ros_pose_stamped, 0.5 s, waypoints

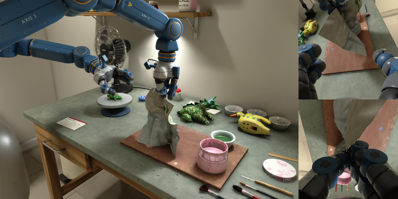R 601 -306 210, -6 0 -100, 100 0 -6, 0, tips 0 -4 115, 18 7 119, -18 9 120. L 567 -116 212, 10 -91 -41, -97 0 -23, 75, tips 0 49 116, 15 -49 117, -15 -49 117. Camera -23 -741 491, 72 59 -37, 63 -78 -1
right_pose: {position: {x: 0.6006, y: -0.3057, z: 0.2102}, orientation: {x: -0.706, y: -0.707, z: 0.021, w: 0.021}}
right_gripper: {position: 0.0000}
right_thumb: {thumb_x: 0.0000, thumb_y: -0.0042, thumb_z: 0.1154}
right_index: {index_x: 0.0176, index_y: 0.0074, index_z: 0.1192}
right_middle: {middle_x: -0.0176, middle_y: 0.0089, middle_z: 0.1197}
left_pose: {position: {x: 0.5666, y: -0.1159, z: 0.2122}, orientation: {x: 0.548, y: -0.637, z: 0.447, w: 0.308}}
left_gripper: {position: 0.0755}
left_thumb: {thumb_x: 0.0000, thumb_y: 0.0494, thumb_z: 0.1159}
left_index: {index_x: 0.0152, index_y: -0.0487, index_z: 0.1174}
left_middle: {middle_x: -0.0152, middle_y: -0.0487, middle_z: 0.1174}

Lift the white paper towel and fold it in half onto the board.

right_pose: {position: {x: 0.5603, y: -0.3048, z: 0.2572}, orientation: {x: -0.707, y: -0.707, z: -0.004, w: -0.003}}
right_gripper: {position: 0.0002}
right_thumb: {thumb_x: 0.0000, thumb_y: 0.0026, thumb_z: 0.1107}
right_index: {index_x: 0.0153, index_y: 0.0016, index_z: 0.1164}
right_middle: {middle_x: -0.0155, middle_y: 0.0019, middle_z: 0.1165}
left_pose: {position: {x: 0.5385, y: -0.1166, z: 0.2519}, orientation: {x: 0.564, y: -0.623, z: 0.428, w: 0.333}}
left_gripper: {position: 0.0698}
left_thumb: {thumb_x: 0.0000, thumb_y: 0.0472, thumb_z: 0.1159}
left_index: {index_x: 0.0152, index_y: -0.0447, index_z: 0.1174}
left_middle: {middle_x: -0.0152, middle_y: -0.0447, middle_z: 0.1174}
